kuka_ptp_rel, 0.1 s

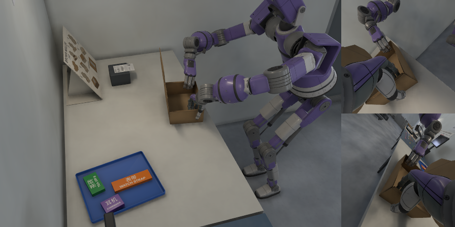R joints 71 42 -38 101 75 -74 -44, 528 -139 60, 17 -3 -98, 20 98 0, 44, tips 15 17 125, 21 76 125, 4 76 125, -12 76 122. L joints 129 35 -124 79 -35 43 92, 571 104 59, 17 -3 -98, 13 99 0, 43, tips 15 -18 124, 21 -76 125, 4 -76 125, -13 -77 122. Torso joints 384. Base. Camera 1015 1231 1063, -21 -74 -64, -96 27 0

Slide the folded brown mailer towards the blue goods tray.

R: GRIP(37.9)
R: SET_thumb({thumb_x -0.1, thumb_y 4.9, thumb_z 0.0})
R: SET_index({index_x 0.5, index_y -4.7, index_z 0.3})
R: SET_middle({middle_x 0.0, middle_y -4.8, middle_z 0.0})
R: SET_ring({ring_x 0.0, ring_y -5.4, ring_z 0.0})
L: GRIP(37.8)
L: SET_thumb({thumb_x -0.1, thumb_y -5.3, thumb_z 0.0})
L: SET_index({index_x 0.0, index_y 5.2, index_z 0.0})
L: SET_middle({middle_x 0.0, middle_y 4.2, middle_z 0.0})
L: SET_ring({ring_x 0.0, ring_y 5.8, ring_z 0.0})
